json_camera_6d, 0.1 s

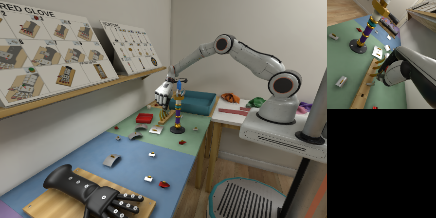R 11 -3 1133, -9 93 35, -46 28 -85, 0, tips 21 54 176, 23 77 178, 9 61 98, -14 57 87, -30 57 78. Base. Camera 1281, 0 -93 -37
{"arm": {"position": [0.011, -0.003, 1.133], "rotation": [0.885, 0.234, -0.403, -0.458, 0.276, -0.845], "gripper": 0.000, "thumb": [0.021, 0.054, 0.176], "index": [0.023, 0.077, 0.178], "middle": [0.009, 0.061, 0.098], "ring": [-0.014, 0.057, 0.087], "little": [-0.030, 0.057, 0.078]}, "base": [0.000, 0.000, 0.000]}

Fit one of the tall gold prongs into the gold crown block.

{"arm": {"position": [0.011, -0.004, 1.133], "rotation": [0.885, 0.234, -0.403, -0.458, 0.276, -0.845], "gripper": 0.000, "thumb": [0.024, 0.078, 0.167], "index": [0.027, 0.053, 0.168], "middle": [0.009, 0.061, 0.094], "ring": [-0.015, 0.058, 0.083], "little": [-0.030, 0.058, 0.075]}, "base": [0.000, 0.000, 0.000]}
